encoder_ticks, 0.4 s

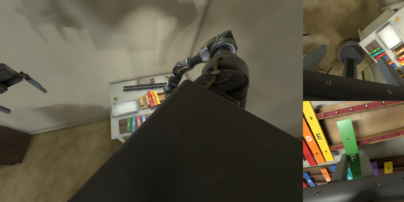R joints 59 78 -108 100 -37 -9 -39, 323 -528 101, 7 10 -99, -57 -81 -12, 24. L joints 117 6 -109 71 -84 30 153, 590 102 503, 0 0 -100, 0 -100 0, 110. Torso joints 917. Base. Head -49 57. Camera 96 -53 819, 36 -41 -84, -75 -66 0
2715,2931,821,3180,1629,1944,1602,24,3379,2116,804,2860,1095,2394,3783,110,917,0,0,2048,1493,2700

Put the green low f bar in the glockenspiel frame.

2727,2852,856,3078,1610,2000,1605,0,3379,2116,804,2860,1095,2395,3783,110,917,0,0,2048,1495,2700
